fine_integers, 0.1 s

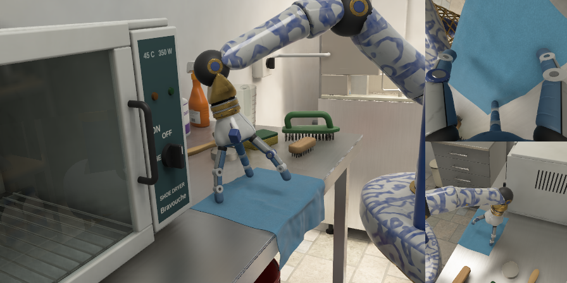R 88 471 25, -21 -23 -95, 64 71 -31, 142, tips 0 -82 147, 73 40 146, -73 39 146. Camera -704 714 374, 93 -20 -30, -23 -97 -7
8776,47052,2499,-10753,-27948,4385,14210,0,-8188,14666,7276,4024,14618,-7327,3870,14607

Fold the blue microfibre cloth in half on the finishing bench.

9563,47556,1978,-10584,-27907,4502,14210,0,-8225,14657,6876,4224,14718,-6875,4285,14715
